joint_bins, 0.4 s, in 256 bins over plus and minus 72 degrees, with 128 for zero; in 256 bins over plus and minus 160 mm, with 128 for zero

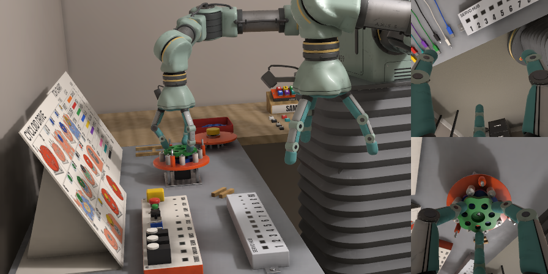R joints 93 20 -100 87 -117 97 46, 535 -74 95, 0 0 -100, -99 15 0, 61, tips 0 -32 147, 27 16 147, -45 26 147. L joints 118 83 -106 104 -128 125 -113, 378 509 209, 0 0 -100, 0 -100 0, 142, tips 0 82 147, 71 -41 147, -71 -41 147. Torso joints 321. Base. Camera 780 1525 494, -19 -95 -23, -98 21 -6

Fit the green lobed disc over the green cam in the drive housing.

128 128 128 128 128 128 128 83 128 128 128 128 128 128 128 128 128 128 128 128 128 128 128 128 255 128 128 128 128 128 128 128 128 128 128 128 128 128
